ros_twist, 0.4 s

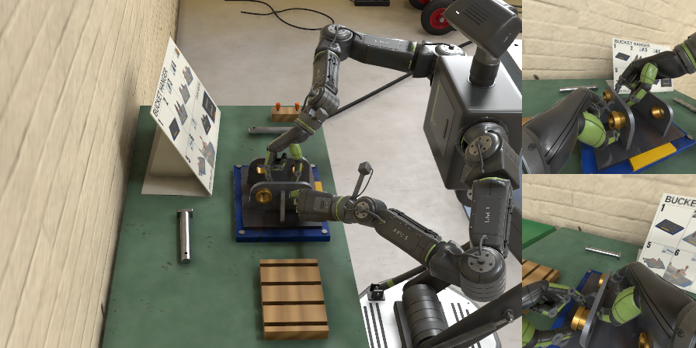R 510 95 967, -1 50 -86, 100 2 0, 29, tips 15 16 124, 15 77 126, 7 44 74, -10 40 66, -22 39 60. L 458 145 940, 18 -73 -66, -97 -2 -25, 20, tips 16 -25 124, 16 -74 125, 6 -45 63, -10 -43 56, -22 -41 51. Base. Camera 646 1501 2072, -4 -79 -61, -100 3 3

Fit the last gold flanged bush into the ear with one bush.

right_twist: {linear: {x: 0.000, y: 0.003, z: 0.000}, angular: {x: 0.00, y: 0.00, z: 0.00}}
right_gripper: {position: 0.030}
right_thumb: {thumb_x: 0.000, thumb_y: 0.000, thumb_z: 0.000}
right_index: {index_x: 0.000, index_y: 0.000, index_z: 0.000}
right_middle: {middle_x: 0.000, middle_y: 0.000, middle_z: 0.000}
right_ring: {ring_x: 0.000, ring_y: 0.000, ring_z: 0.000}
right_little: {little_x: 0.000, little_y: 0.000, little_z: 0.000}
left_twist: {linear: {x: -0.001, y: -0.025, z: -0.001}, angular: {x: 0.00, y: 0.00, z: 0.00}}
left_gripper: {position: 0.005}
left_thumb: {thumb_x: 0.000, thumb_y: 0.000, thumb_z: 0.000}
left_index: {index_x: 0.000, index_y: 0.000, index_z: 0.000}
left_middle: {middle_x: 0.000, middle_y: 0.000, middle_z: 0.000}
left_ring: {ring_x: 0.000, ring_y: 0.000, ring_z: 0.000}
left_little: {little_x: 0.000, little_y: 0.000, little_z: 0.000}
cmd_vel: {linear: {x: 0.000, y: 0.000}, angular: {z: 0.000}}
